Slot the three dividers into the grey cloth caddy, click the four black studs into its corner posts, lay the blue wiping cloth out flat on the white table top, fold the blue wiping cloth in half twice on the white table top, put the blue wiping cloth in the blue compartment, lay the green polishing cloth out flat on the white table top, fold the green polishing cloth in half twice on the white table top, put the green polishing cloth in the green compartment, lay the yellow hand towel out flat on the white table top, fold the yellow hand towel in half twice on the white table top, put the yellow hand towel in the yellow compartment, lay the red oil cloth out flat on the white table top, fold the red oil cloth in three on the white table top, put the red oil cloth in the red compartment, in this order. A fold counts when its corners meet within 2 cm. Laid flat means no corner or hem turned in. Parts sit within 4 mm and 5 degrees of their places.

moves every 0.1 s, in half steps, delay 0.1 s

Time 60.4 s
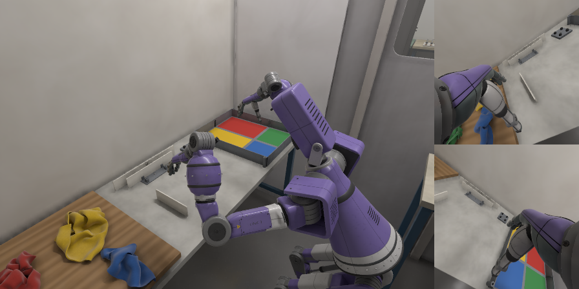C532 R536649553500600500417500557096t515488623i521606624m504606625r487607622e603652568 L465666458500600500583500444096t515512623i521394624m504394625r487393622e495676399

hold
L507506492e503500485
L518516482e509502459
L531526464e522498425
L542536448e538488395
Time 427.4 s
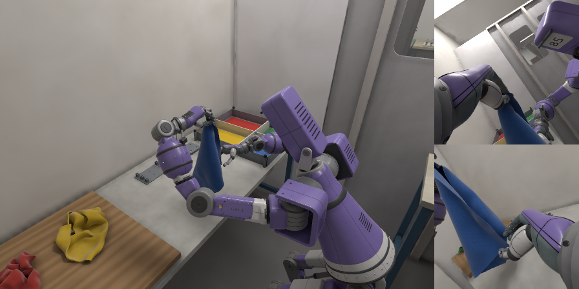C532 R499689512452535420412480544028t515525624i521568625m504566625r488565622e613697561 L490626494557562554455578457000t512453620i517442625m504442625r488447622e483667422

Rt500503500i500496500m500495500r500494500
Rt500503500i500495500m500495500
Rt500503500i500495500m500495500r500495500
Rt500504500i500495500m500495500r500495500
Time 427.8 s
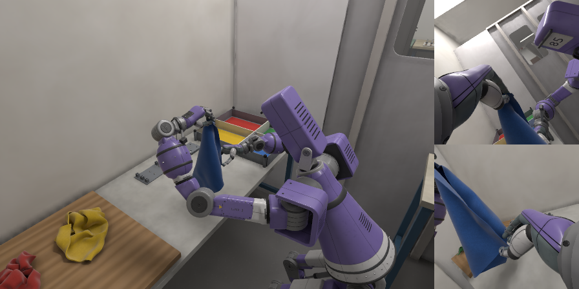C532 R499689512452535420412480544019t515528624i521563625m504560625r488558622e613697561 L490626494557562554455578457000t512453620i517442625m504442625r488447622e483667422

Rt500504500i500495500m500495500r500495500
Rt500504500i500495500m500495500r500496500
Rt500504500i500495500m500495500
Rt499504500i500495500
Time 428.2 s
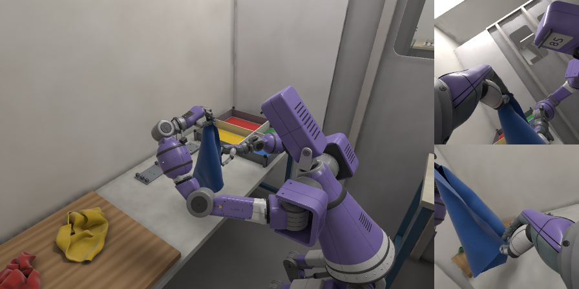C532 R499689512452535420412480544008t516532624i521557625m504554625r488552622e613697561 L490626494557562554455578457000t512453620i517442625m504442625r488447622e483667422

Rt499504500i500495500
Rt500504500i500494499m500497500r500498500
Rt500504500i500494499m500495500r500496500
Rt500505500m500496500
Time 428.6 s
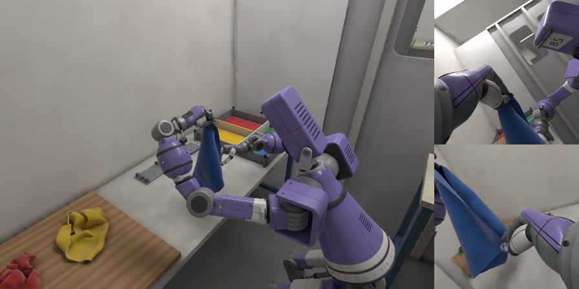C532 R499689512452535420412480544000t515536624i521551626m504550625r488551622e613697561 L490626494557562554455578457000t512453620i517442625m504442625r488447622e483667422

Rt500506500
Rt500504499m500498499
Rt502520493i498489496m501494497
Rt504533485i497481491m501490494
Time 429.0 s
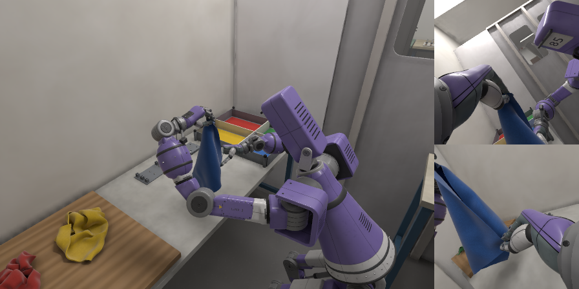C532 R499689512452535420412480544000t515536626i522550625m504548626r488547622e613697561 L490626494557562553455578457000t512453620i517442625m504442625r488447622e483667422

Rt505540478i497476487m501488492
Rm501488493
L500498500
Rt505538479
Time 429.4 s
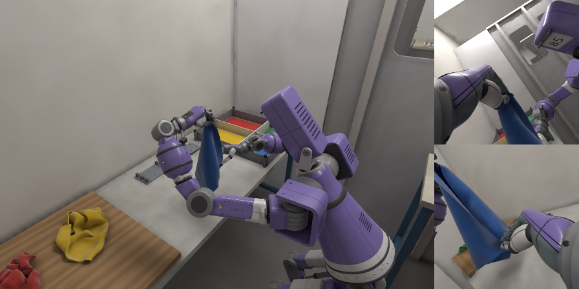C532 R499689512452535420412480544000t515539625i521549625m504546625r488547622e613697561 L490626494557562553455578457000t512453620i517442625m504442625r488447622e483667422

hold
hold
hold
hold
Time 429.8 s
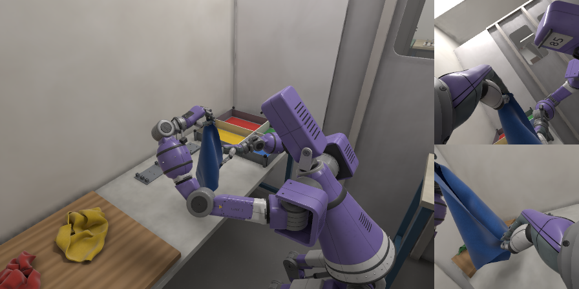C532 R499689512452535420412480544000t515539624i521549625m504546625r488547622e613697561 L490626494557562553455578457000t512453620i517442625m504442625r488447622e483667422

hold
hold
hold
hold
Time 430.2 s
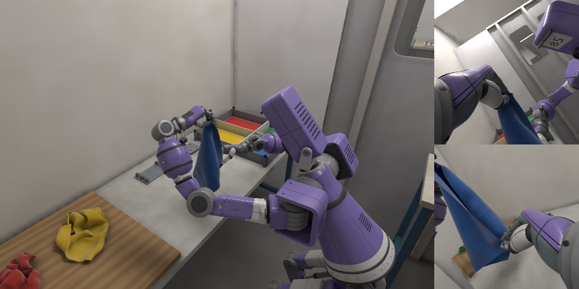C532 R499689512452535420412480544000t515539624i521549625m504546625r488547622e613697561 L490626494557562553455578457000t512453620i517442625m504442625r488447622e483667422

hold
hold
hold
hold
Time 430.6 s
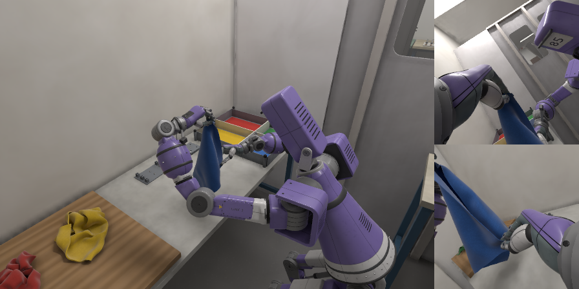C532 R499689512452535420412480544000t515539624i521549625m504546625r488547622e613697561 L491626494557562553455578457000t512453620i517442625m504442625r488447622e483667422

hold
hold
hold
hold
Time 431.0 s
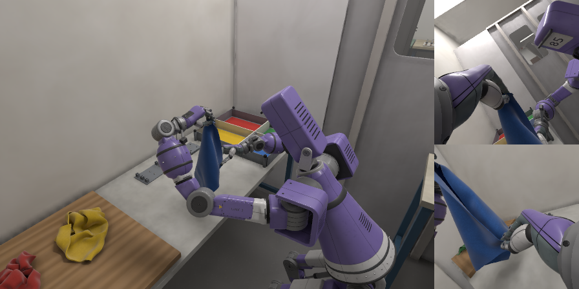C532 R499689512452535420412480544000t515539624i521549625m504546625r488547622e613697561 L490626494557562553455578457000t512453620i517442625m504442625r488447622e483667422

hold
hold
hold
hold
hold
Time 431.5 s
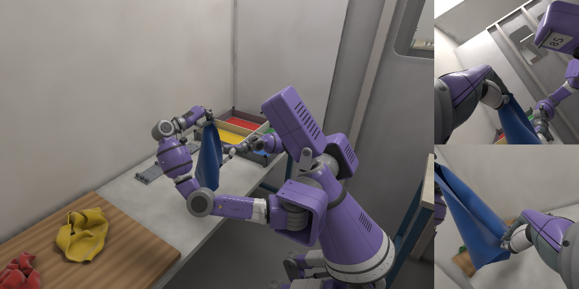C532 R499689512452535420412480544000t515539624i521549625m504546625r488547622e613697561 L490626494557562553455578457000t512453620i517442625m504442625r488447622e483667422

hold
hold
hold
hold
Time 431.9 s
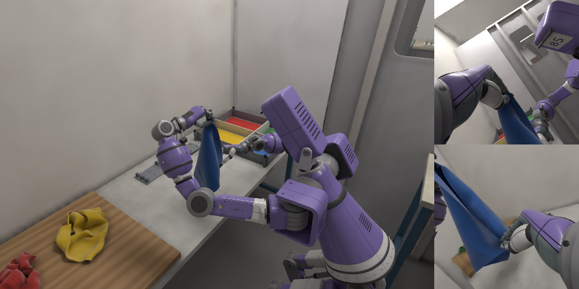C532 R499689512452535420412480544000t515539624i521549625m504546625r488547622e613697561 L490626494557562553455578457000t512453620i517442625m504442625r488447622e483667422

hold
hold
hold
hold
hold
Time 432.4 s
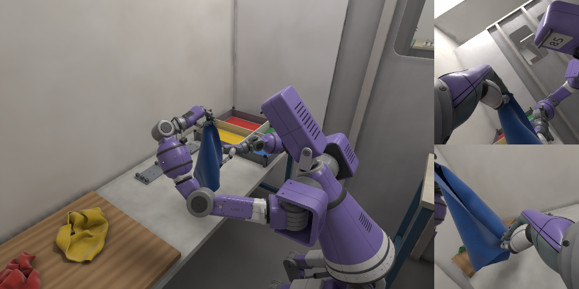C532 R499689512452535420412480544000t515539624i521549625m504546625r488547622e613697561 L490626494557562553455578457000t512453620i517442625m504442625r488447622e483667422

hold
hold
hold
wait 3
R500496508506502501500 L494502499500492500500
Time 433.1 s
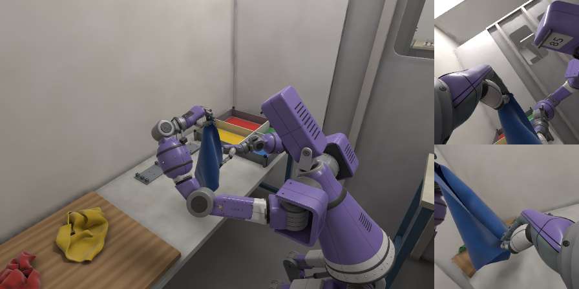C532 R499689512452535420412480544000t515539624i521549625m504546625r488547622e613697561 L490626494557562553455578457000t512453620i517442625m504442625r488447622e483667422

R500488518513506501500 L485504499500484500500
R500480529518508500500e508474508 L478506495498476500500e495506460
R502476536523510501500 L474508494498472500500
R502474538527512500500 L472512496498468500500
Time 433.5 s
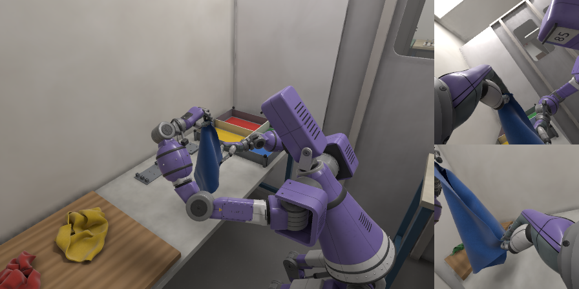C532 R499687516449541424414476545000t515539624i521549625m504546625r488547622e614694562 L487627494551563559459578452000t512453620i517442625m504442625r488447622e482668417

R500472539527512500500 L471512500498466500500
R500468535525510501500 L473512500498466500500
R502468534527510502500 L476514501498468500500
R501468533527512502500 L476514503498468500500
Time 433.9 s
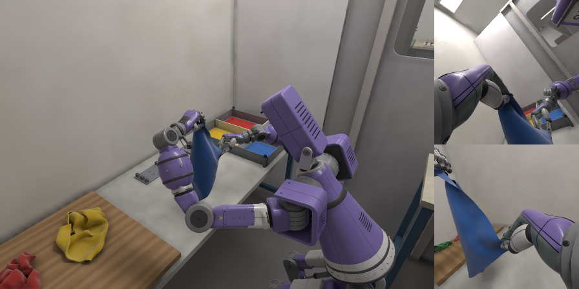C532 R499681525443555438418467546000t515539624i521549625m504546625r488547622e615688564 L481629494535564569473577442000t512453620i517442625m504442625r488447622e482671407

R501468531525512501500 L475516506498468500500e504500454
R499468531525512501500 L475516506498466500500
R495468534527512500500 L477516505498466500500
R495468532527510500500 L477516507498466500500
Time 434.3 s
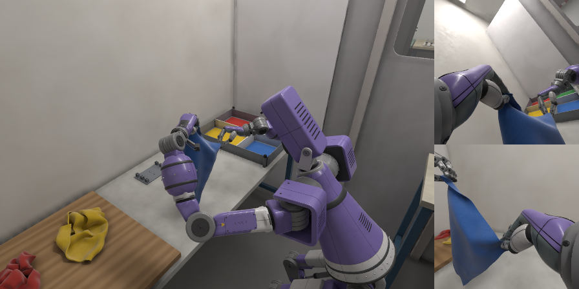C532 R499675533438565455422457546000t515540624i521549625m504546625r488547622e614684565 L475633495517565574488576436000t512453620i517442625m504442625r488447622e483672398

R495470532527512500500 L475518510496466501500
R493468532527512502500 L475518510496466501500
R492468530527512502500e488474503 L477518509498466500500
R492468526525512501500 L478518511498468500500
